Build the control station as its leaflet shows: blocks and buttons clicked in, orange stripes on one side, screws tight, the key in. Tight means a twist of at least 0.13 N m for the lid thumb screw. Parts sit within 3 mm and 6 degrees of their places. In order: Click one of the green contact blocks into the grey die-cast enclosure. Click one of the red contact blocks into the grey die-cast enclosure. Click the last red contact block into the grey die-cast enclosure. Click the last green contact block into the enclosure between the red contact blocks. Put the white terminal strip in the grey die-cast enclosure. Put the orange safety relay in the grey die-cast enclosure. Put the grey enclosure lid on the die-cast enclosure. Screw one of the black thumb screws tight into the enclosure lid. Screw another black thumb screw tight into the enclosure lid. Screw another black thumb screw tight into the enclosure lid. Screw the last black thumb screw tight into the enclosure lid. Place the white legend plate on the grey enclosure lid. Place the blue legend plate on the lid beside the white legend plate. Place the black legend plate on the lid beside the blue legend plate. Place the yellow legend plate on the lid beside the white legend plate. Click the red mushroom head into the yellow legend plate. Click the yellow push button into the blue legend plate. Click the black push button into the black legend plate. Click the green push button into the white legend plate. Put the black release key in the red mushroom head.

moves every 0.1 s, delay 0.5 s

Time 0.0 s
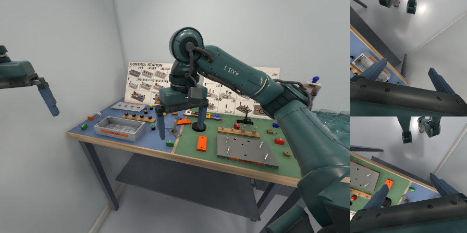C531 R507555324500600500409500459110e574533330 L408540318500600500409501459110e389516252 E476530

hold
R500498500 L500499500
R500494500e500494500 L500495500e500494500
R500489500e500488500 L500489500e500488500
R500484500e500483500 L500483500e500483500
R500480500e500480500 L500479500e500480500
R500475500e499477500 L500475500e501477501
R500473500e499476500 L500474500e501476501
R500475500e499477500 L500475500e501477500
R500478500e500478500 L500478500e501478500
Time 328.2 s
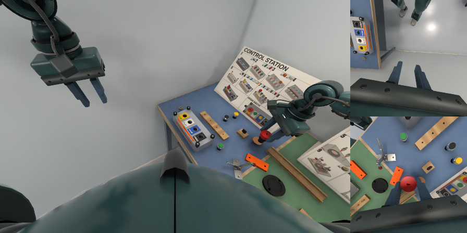C550 R587608318483598499493500600039e635541254 L448560314500600500406500465034e393486267 E500550

R451495540500482500500
R452496541501483500500
R454498541501483501500
R457499539501485501500
R461500536501488500500
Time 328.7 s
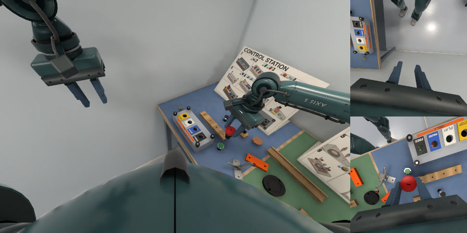C550 R554608325484598492456501590039e621548282 L448560314500600500406500465034e393486266 E500550

R465503532501491500500
R471507527501492500500
R479512520501494500500
R486515514501496500500
R494517507501498500500
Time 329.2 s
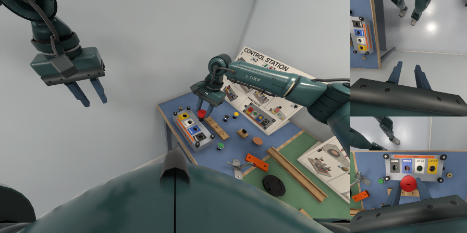C550 R531606344487598487432501573039e593550305 L448560314500600500406500465034e393486266 E500550

R500515502
R502509500
hold
hold
hold
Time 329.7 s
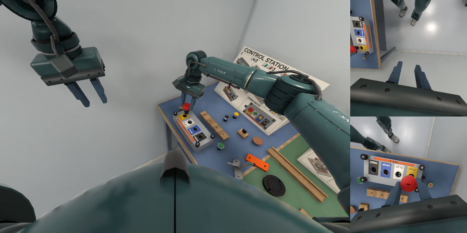C550 R514611359489598485421501561039e571551312 L448560314500600500406500465034e393486266 E500550

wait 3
R499500500
hold
R498501500
R499503500
R500505500
R500506500
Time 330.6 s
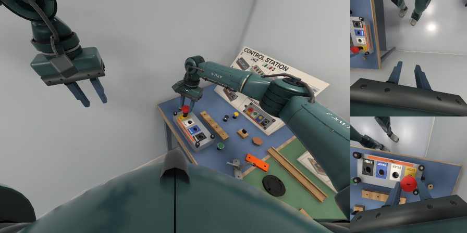C550 R514615359489598486420500560039e570553312 L448560314500600500406500465034e393486266 E500550

R500506500
R500506500
R501506500
R501508499
R501507499
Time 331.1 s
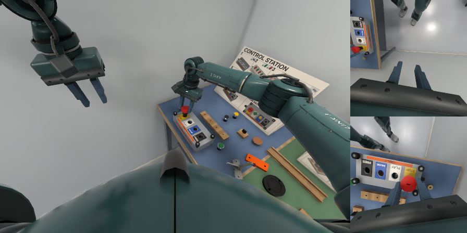C550 R514616359489598486420500560039e569553312 L448560314500600500406500465034e393486266 E500550

R501506499
R500505499
R500505498
hold
R500502499
